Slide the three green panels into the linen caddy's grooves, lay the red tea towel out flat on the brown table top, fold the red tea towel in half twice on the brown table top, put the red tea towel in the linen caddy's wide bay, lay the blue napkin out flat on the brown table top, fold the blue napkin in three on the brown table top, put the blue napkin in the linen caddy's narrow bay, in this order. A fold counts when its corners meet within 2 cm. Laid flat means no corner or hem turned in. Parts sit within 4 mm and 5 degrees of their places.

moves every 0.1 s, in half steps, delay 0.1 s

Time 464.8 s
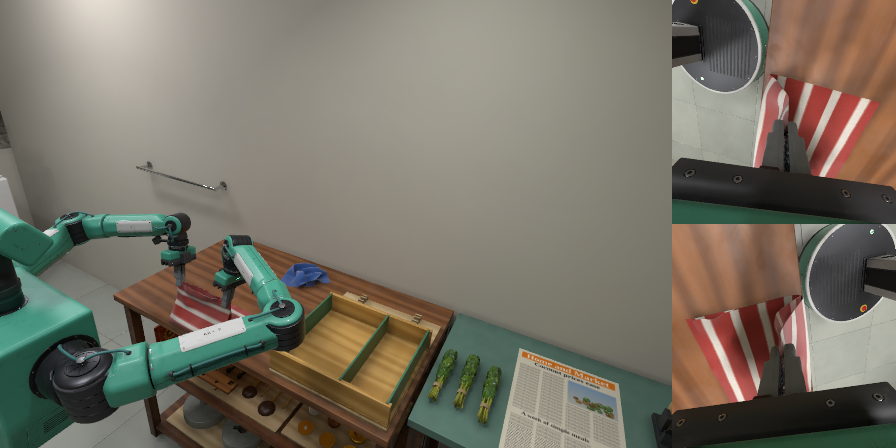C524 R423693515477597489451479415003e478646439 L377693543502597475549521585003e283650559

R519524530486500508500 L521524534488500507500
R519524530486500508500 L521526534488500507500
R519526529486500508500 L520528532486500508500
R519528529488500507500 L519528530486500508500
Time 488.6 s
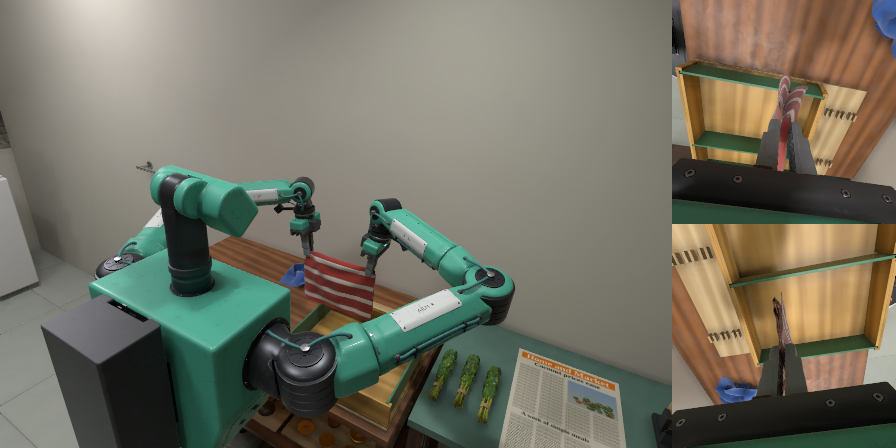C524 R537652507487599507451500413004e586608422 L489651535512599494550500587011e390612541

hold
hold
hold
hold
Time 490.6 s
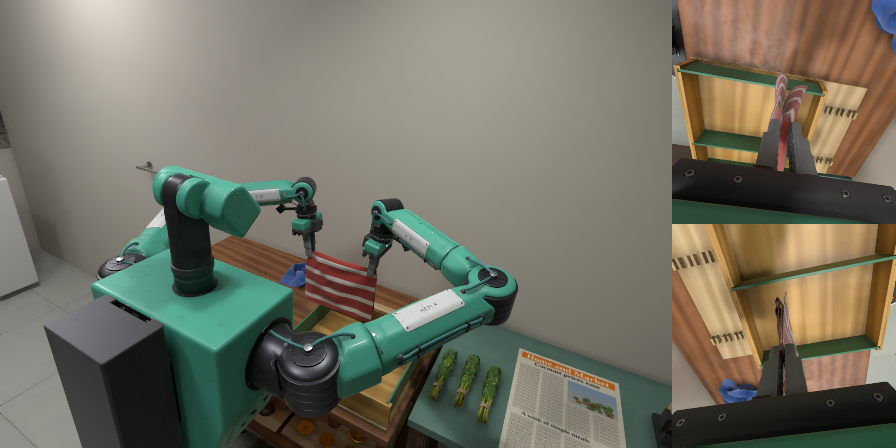C524 R538652507488599507449500414004e588608421 L490651535512599493551500586011e392612540

R492500477500516500500 L507500501500516500500
R490498474500518500500 L513500502500518500500
R489498469500522500500 L517498502500522500500
R487498466498526501500 L520498503500526500500
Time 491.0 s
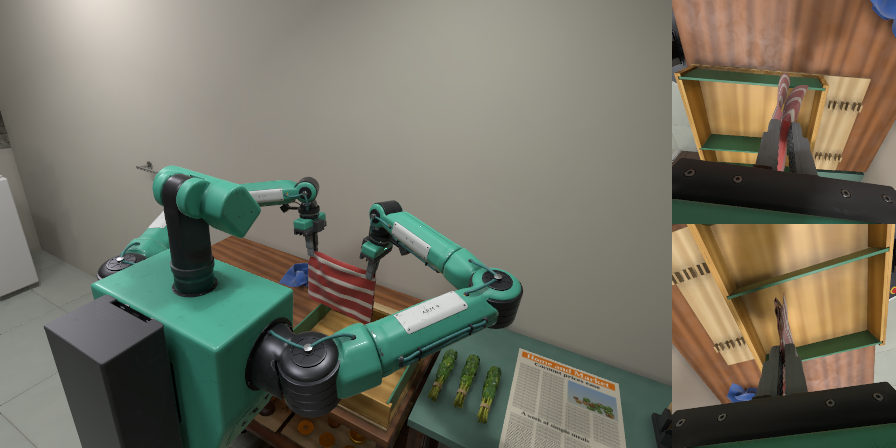C524 R536652503489599509440501420004e589608418 L492652536511599492560500580011e394613540

R484498463498528501500 L520498503500528500500
R484500463500528500500 L522500502500526500500
R483500466500528500500 L522500502500526500500
R481500467498528501500 L522500499502528499500
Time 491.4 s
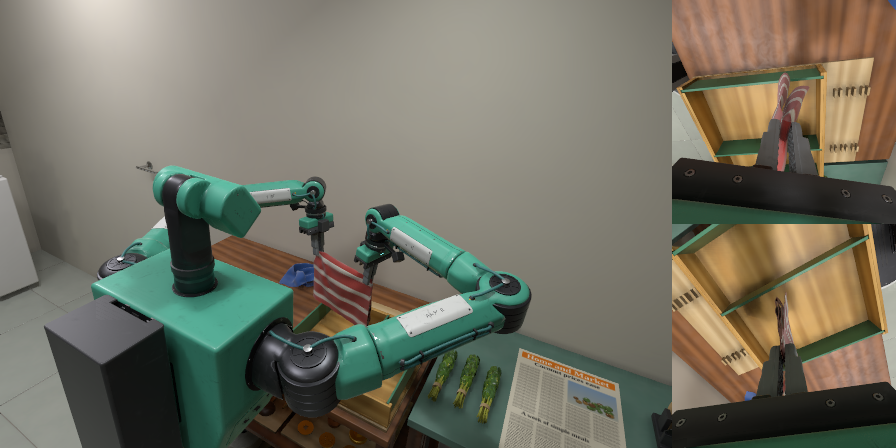C524 R534652496491599511425500434004e591607413 L497652537509599489575500567011e400613540

R480500468498528501500 L524500498502528499500
R480500468500526500500 L526500497500528500500
R479498471500526500500 L526500497500528500500
R479498471500528500500e499486494 L527500494500528500500
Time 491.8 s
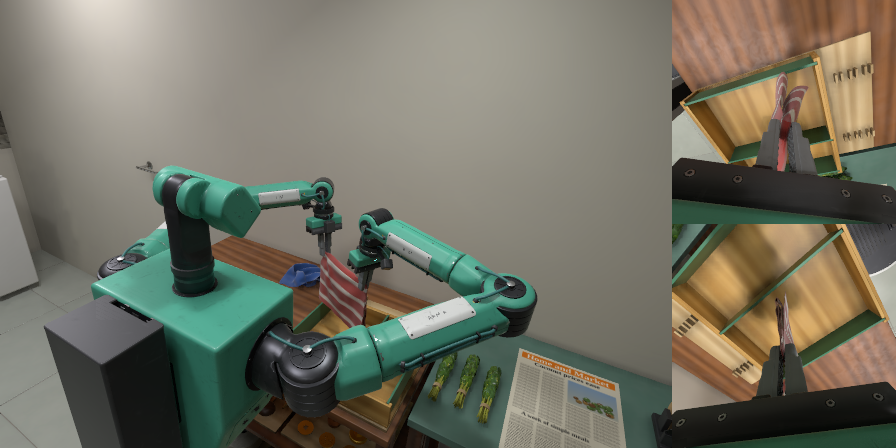C524 R530652489493599512413500450004e592606410 L503652537507599488587500550011e407614539

R478500473500528500500 L527500494500528500500
R478500473500528500500 L527500491502528499500
R476498474500528500500 L526500490502526499500
R475498475500528500500 L528498489500526500500
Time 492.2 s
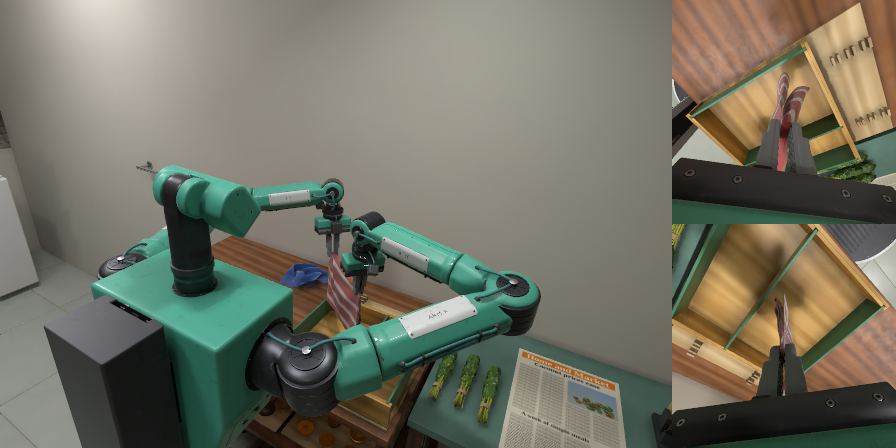C524 R526653483496599514405500469004e592603408 L509652536504599487595500530011e415614538

R476498477500528500500 L528498489500528500500
R477498479498528501500 L530500488500528500500
R476500482498528501500 L527500487502528499500
R477500483500528500500 L528500484502528499500
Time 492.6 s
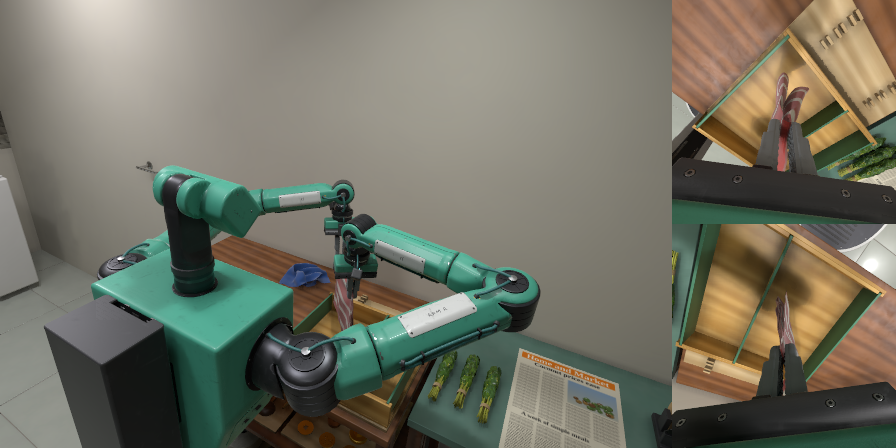C524 R521653479498599514401500489004e591601409 L516653534501599486599500511011e423614535

R475500484500528500500 L528500484500528500500
R475500484500528500500 L529500481500526500500
R474500487500528500500 L529500481502526499500
R475502489500528500500e488482519 L526500481502528499500
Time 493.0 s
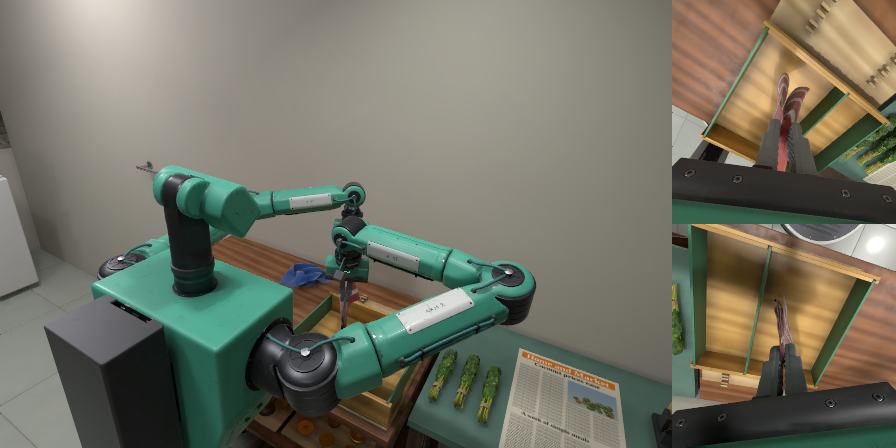C524 R517653476501599514401500510004e589599412 L522653530498599486599500490011e431614532

R474502491500528500500 L525500479500528500500
R475502493500528500500 L525502479500528500500
R475504496500526500500 L528504480500528500500
R478506498500526500500 L527506478500526500500
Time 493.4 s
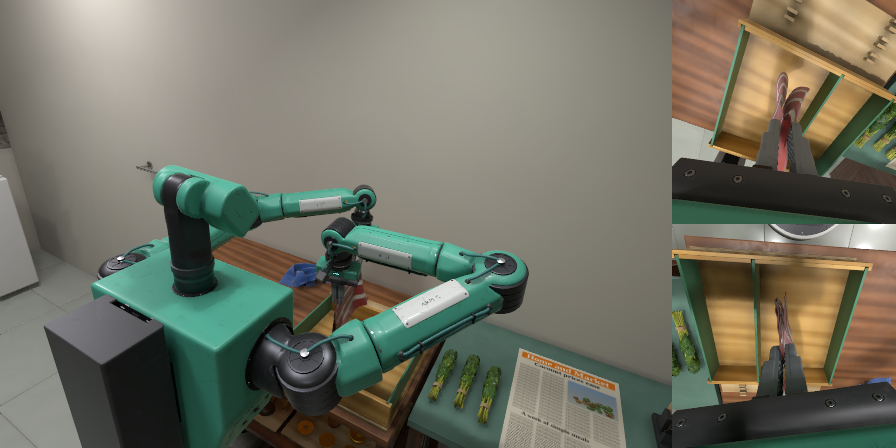C524 R512654474504599514405500531004e587596416 L529654526496599487595500470011e439613528

R481512495500524500500 L524514477502522499500
R486522492500520500500 L519522477502518499500
R492536491500512500500 L512536481500512500500
R496546493 L507548489500506500500
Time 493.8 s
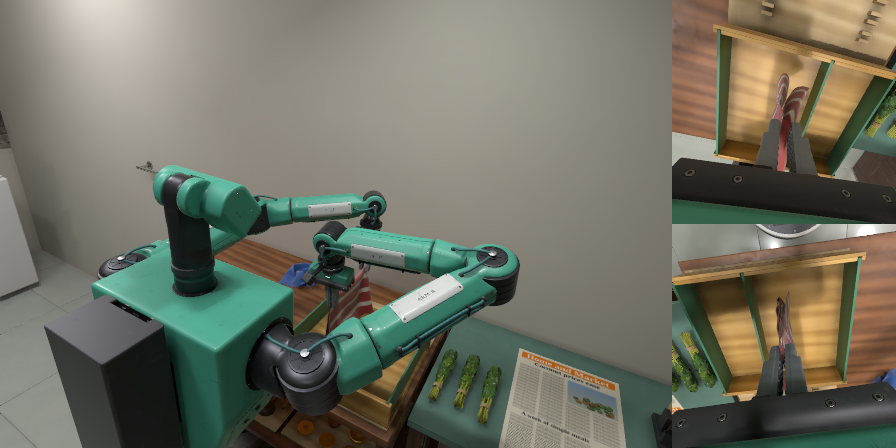C524 R509657473507599513412500547004e585595420 L534657522493599488589500454011e446615524

R500548496500502500500 L503548494499504498500
R499542498500504500500 L502542496
R499534498 L501532497502502499500
R499526498 L500526496
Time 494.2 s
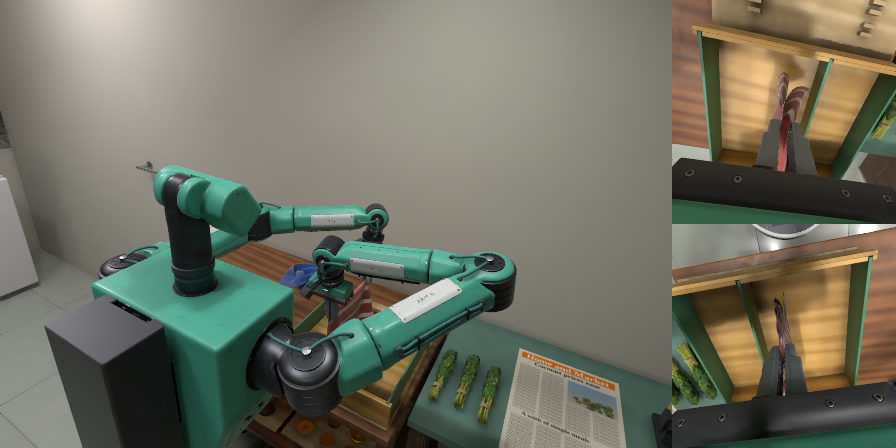C524 R509667472507599512413500550004e586600422 L536667520493599488587500451011e447620523

R498516497e501506502 L501516497
R497510499 L499508498
L497502499
hold
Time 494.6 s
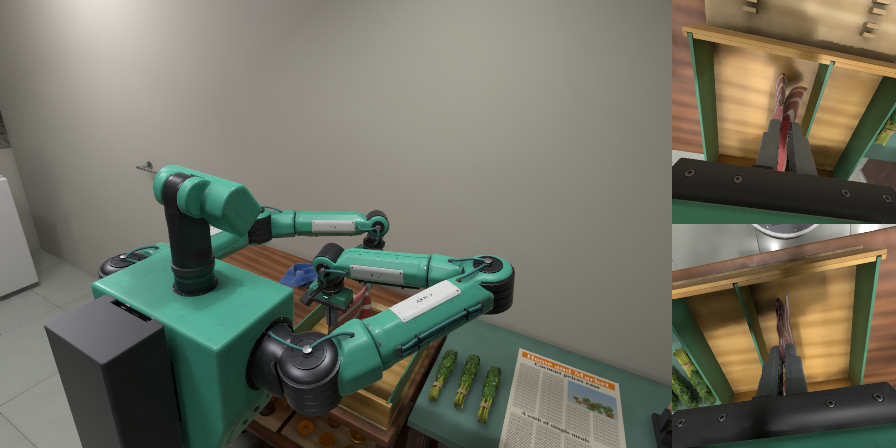C524 R509672472507599512413500550004e586602422 L537671520493599488587500450011e448622523

hold
hold
hold
hold
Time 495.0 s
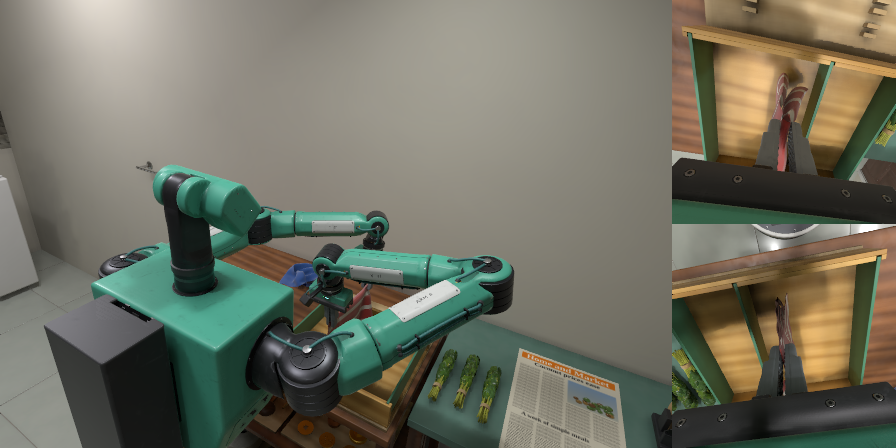C524 R509672472507599512413500550004e586602423 L537672520493599488587500450011e447622523

L495498498
hold
hold
hold
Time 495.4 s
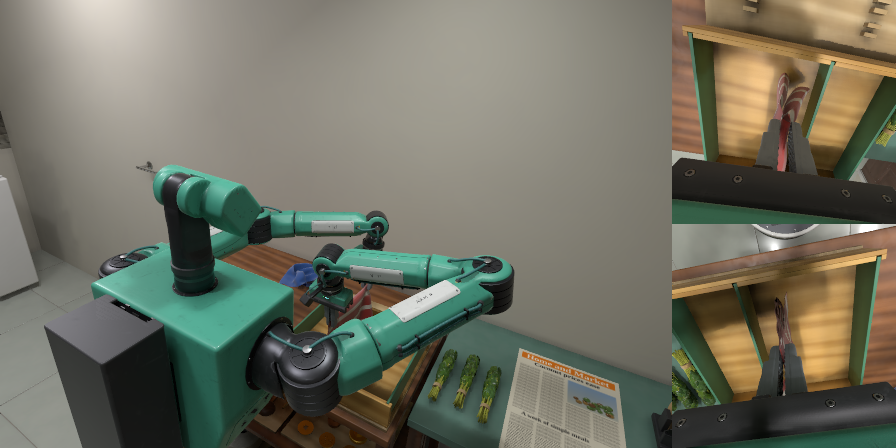C524 R509672472507599512413500550004e586602423 L537672520493599488587500450011e447622523

hold
hold
hold
hold
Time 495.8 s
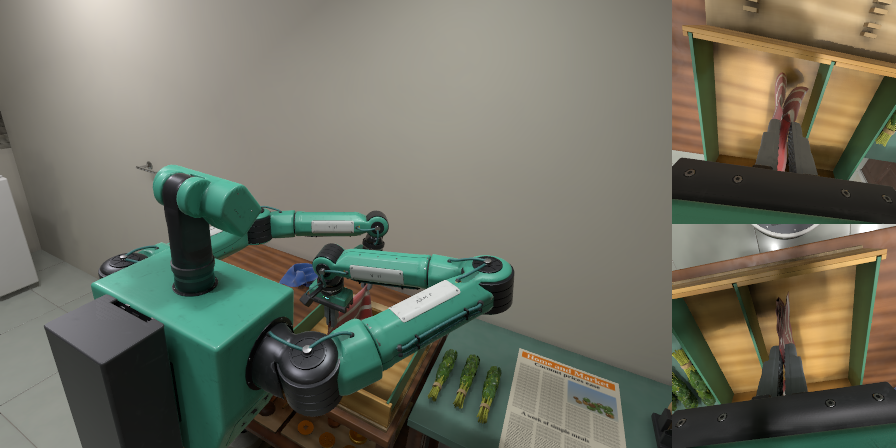C524 R509672472507599512413500550004e586602423 L537672520493599488587500450011e447622523

hold
hold
hold
R498498497 L499496498
R502498496 L501496497
